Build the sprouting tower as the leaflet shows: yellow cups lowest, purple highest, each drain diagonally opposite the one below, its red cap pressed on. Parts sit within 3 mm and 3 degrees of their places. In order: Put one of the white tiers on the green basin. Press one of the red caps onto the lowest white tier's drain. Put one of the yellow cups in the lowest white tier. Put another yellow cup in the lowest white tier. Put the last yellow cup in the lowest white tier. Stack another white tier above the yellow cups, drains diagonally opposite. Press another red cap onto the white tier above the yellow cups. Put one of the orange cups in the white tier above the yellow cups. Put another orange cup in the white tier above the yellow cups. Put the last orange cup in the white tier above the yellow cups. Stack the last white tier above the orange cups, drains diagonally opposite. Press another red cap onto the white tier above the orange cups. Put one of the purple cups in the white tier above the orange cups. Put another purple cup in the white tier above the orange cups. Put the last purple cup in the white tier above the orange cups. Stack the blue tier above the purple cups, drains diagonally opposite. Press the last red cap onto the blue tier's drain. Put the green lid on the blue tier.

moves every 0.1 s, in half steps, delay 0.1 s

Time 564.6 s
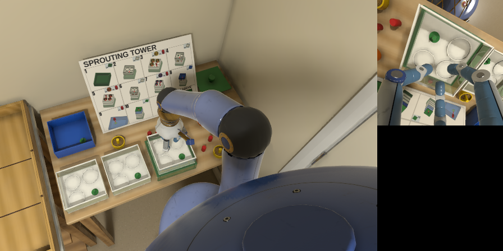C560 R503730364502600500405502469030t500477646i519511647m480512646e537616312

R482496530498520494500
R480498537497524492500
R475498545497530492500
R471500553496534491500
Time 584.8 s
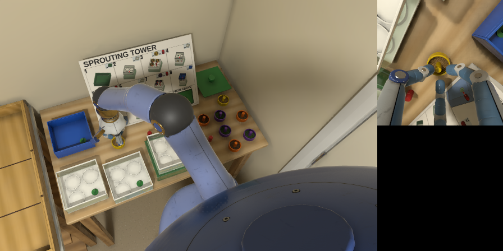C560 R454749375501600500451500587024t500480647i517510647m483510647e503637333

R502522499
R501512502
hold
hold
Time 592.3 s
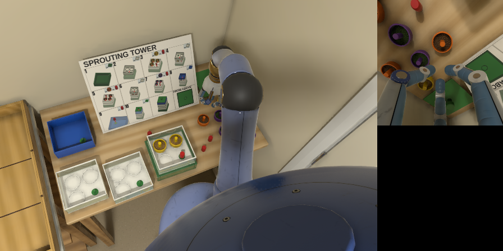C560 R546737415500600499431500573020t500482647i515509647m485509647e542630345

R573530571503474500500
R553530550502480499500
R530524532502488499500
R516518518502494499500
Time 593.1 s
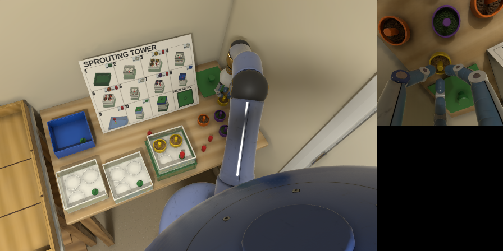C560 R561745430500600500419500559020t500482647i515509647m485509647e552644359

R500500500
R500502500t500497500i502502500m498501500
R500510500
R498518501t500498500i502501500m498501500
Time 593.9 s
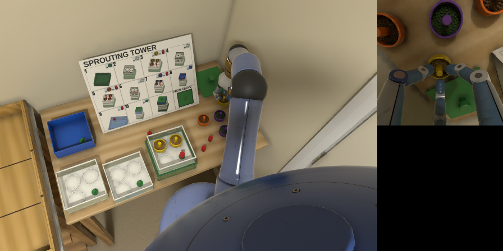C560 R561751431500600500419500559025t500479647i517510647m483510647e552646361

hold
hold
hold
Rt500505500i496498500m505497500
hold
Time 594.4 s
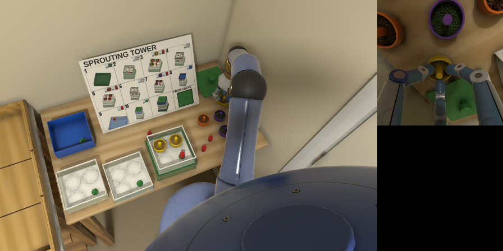C560 R561752431500600500419500559023t500480647i517510647m483510647e552647362

Rt500505500i496497500
Rt500505500i496497500m505497500
Rt500505500i496497500m505497500
Rt500505500i495498500m505497500
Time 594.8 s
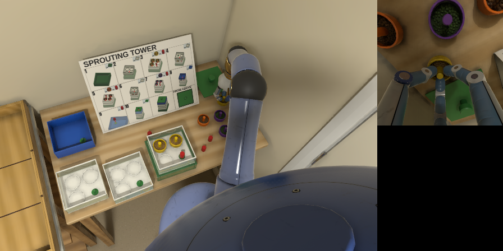C560 R561752431500600500419500559012t500486647i513507647m488507647e552647362

Rt500501500i497499500
Rt500503498i495497497m505497497
Rt500507496i491495494m509495494
Rt500509495i488493493m512493492
Ri489494493
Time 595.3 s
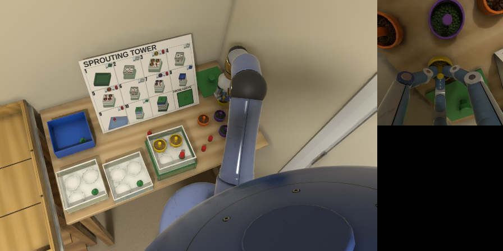C560 R561752431500600500419500559007t500488647i511506647m491506647e552647362

Rm510494494
R499492498
R497478495500498500500
R486462480500494500500
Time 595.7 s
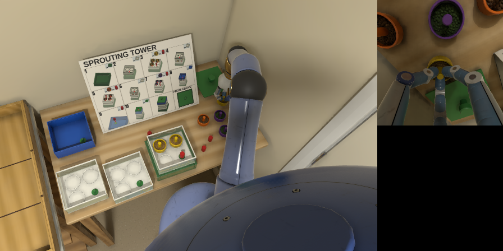C560 R561752430500600500419500559007t500488646i511506646m491505647e552647361

R468446459500488500500
R452442436499482498500
R439448418499478498500
R432456408498476501500
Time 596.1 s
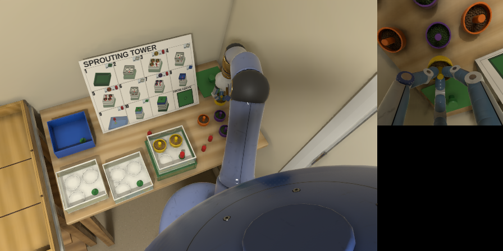C560 R553741420500600501414500550007t500488646i511506646m491505647e548633349

R429460403498474501500
R430462402497474500500
R428462402497472500500
R428462402497472500500
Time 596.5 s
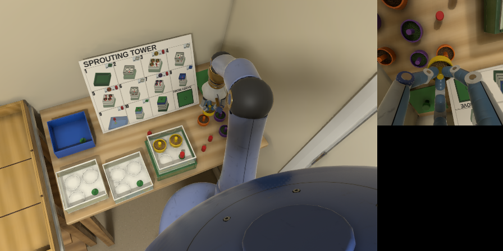C560 R538732401500600501406500534007t500488646i511506646m491505647e544622331

R428464402498474501500
R430470405498474501500
R434482412497476500500
R439494418496478501500
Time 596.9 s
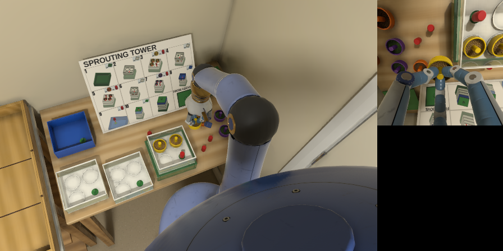C560 R523726381500600502401500515007t500488646i511506646m491505647e542616314

R436502418497478502500
R435512416498476501500
R433524413498476501500i490494495
R441534424498478501500
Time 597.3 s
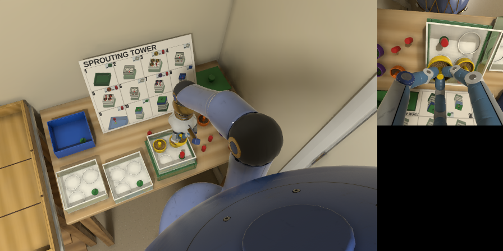C560 R510727363500600501400500499007t500488646i511506646m491505647e541614306

R455540441498482501500
R472538461498488501500
R484528477
R492516489498498501500
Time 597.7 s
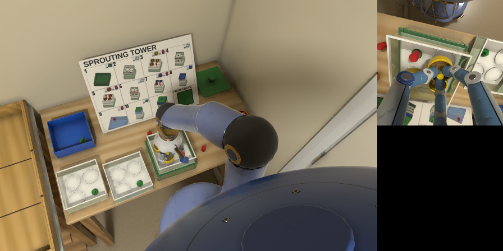C560 R502735352500600501401500488007t500488646i511506646m491505647e538615308

hold
hold
hold
hold
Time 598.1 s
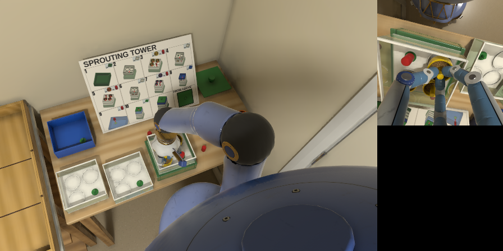C560 R501736351500600500401500487007t500488646i511506646m491505647e538615309

R501506502
R501512502
R501514502
R500514500
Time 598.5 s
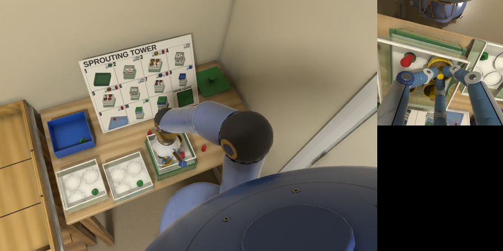C560 R501738352500600500401500487007t500488646i511506646m491505647e538615310

R500512500
R500510500
hold
hold
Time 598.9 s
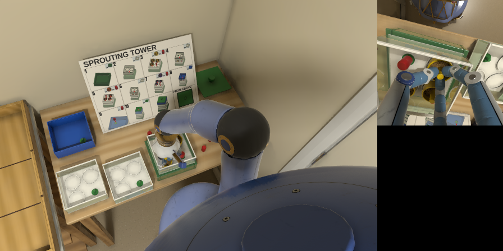C560 R501740352499600500401500487007t500489646i511506646m491505646e537616312

Rt500506497i492495495m508496495
Rt500502499i497498499m503498499
Rt500499500i501500500m499500500
Rt500499500i501501500m499501500
Rt500498500i502501500m499501500
Rt500498500i502501500m498501500
Rt500496500i504502500m496502500
Rt500497500i503502500
Rm497502500
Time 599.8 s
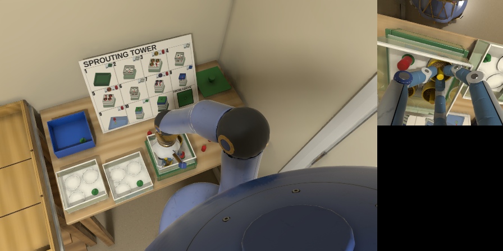C560 R501740352500600500401500487014t500485646i514507647m488507647e537616312

Rt500499500
hold
R500492500t500499500
R500482500
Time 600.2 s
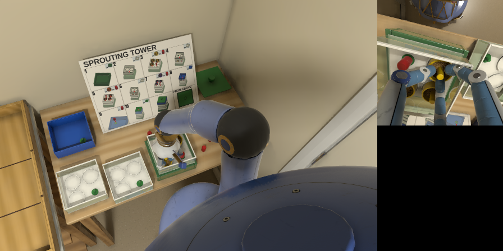C560 R501740352500600500401500487020t500483646i516509647m485509647e537616312

R500470500
R500460500
R500464500
R500472500
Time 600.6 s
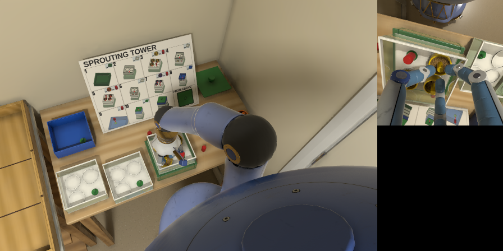C560 R501733351499600500401499487020t500482646i516509647m485509647e539614306

hold
R501496502
hold
hold
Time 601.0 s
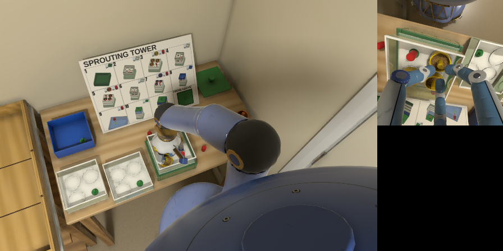C560 R501731352500600500401500487020t500482646i516509647m485509647e540614305

R493498497500492500500t500497500i502502500m497502500
R487496495500480500500t500492500i507505500m492504500
R477496489500462500500t500487500i511507500m488507500
R468496483500446500500t500483500i515509500m485508500
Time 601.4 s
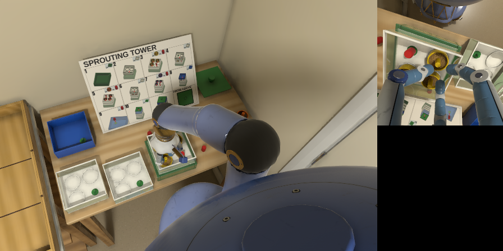C560 R499731351500600500403500477029t500477646i519511647m481511647e540614305

R460498479500432500500t500482500i516509500m484509500
R455500478500424500500t500482500i517509500m484510500
R454500476500420500500t500482500i517509500m483510500
R453500475500420500500t500482500i517510500m483510500
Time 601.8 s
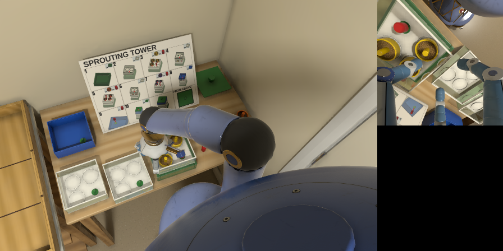C560 R489730346500600500431500428078t500452647i540523647m460523647e537615306

R455502475500422500500t500482500i516510500m483509500
R457508477498426501500t500483500i516510500m484509500
R457518477498424501500t500482500i516509500m484509500
R454528476501424502500t500484500i516509499m484509499
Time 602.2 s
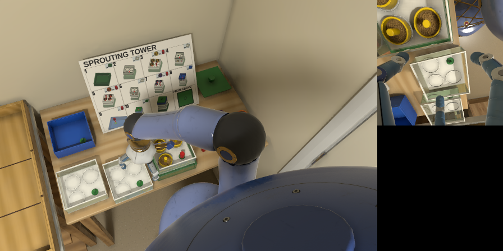C560 R481732342500600500473500404118t500433647i558534647m442533648e534616309

R454534476501424502500t500484497i516509496m484509496
R458532479498430501500t500485493i515509492m485509492
R467532484498442501500t500487493i512507492m488507492
R476530487501458502500t500491495
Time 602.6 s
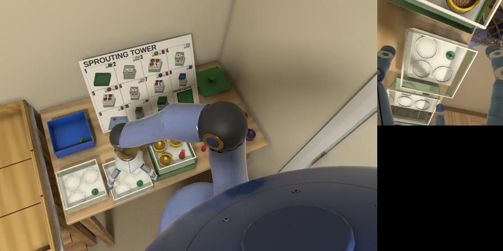C560 R471739337501600499531499405142t500410641i579545641m421545641e526620319

R484524492501476502500t500494497
R492516496501488502500t500497498m498501498
R497508500
hold
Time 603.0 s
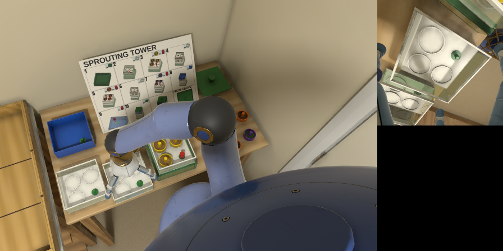C560 R469743336500600500542500409142t500404638i583548638m417547638e523621322

R500500500500500500500
hold
R500500500
R502510499
